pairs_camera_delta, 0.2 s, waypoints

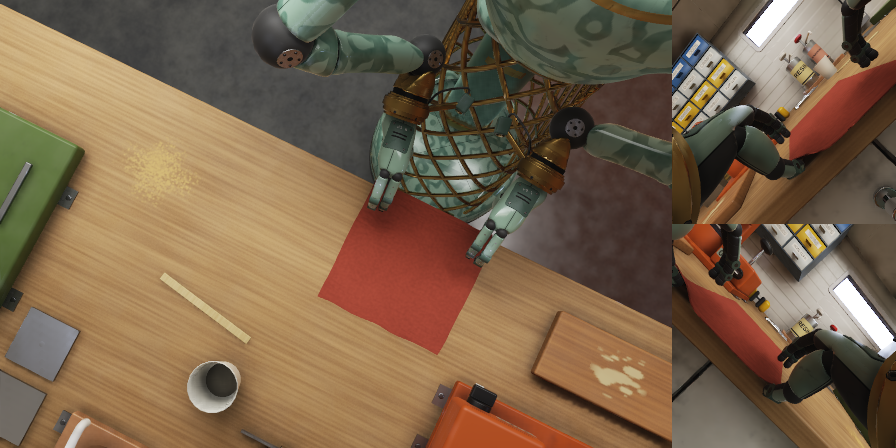R 70 -47 929, -18 59 78, -29 73 -62, 37, tips 12 14 105, 18 64 105, 3 64 105. L 206 28 912, -30 58 76, 44 -62 65, 36, tips 13 -15 104, 18 -64 105, 3 -64 106. Camera 936, -1 -11 -99

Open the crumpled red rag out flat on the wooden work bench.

R: position x=+1 y=-1 z=-2 rotation rx=-0.4 ry=+0.0 rz=+0.0 grip=-1 thumb thumb_x=+0 thumb_y=+0 thumb_z=+0 index index_x=+0 index_y=+0 index_z=+0 middle middle_x=+0 middle_y=+0 middle_z=+0 | L: position x=+1 y=-2 z=-1 rotation rx=-0.1 ry=+0.0 rz=+0.0 grip=+2 thumb thumb_x=+0 thumb_y=+2 thumb_z=+0 index index_x=+0 index_y=+0 index_z=+0 middle middle_x=+0 middle_y=+0 middle_z=+0
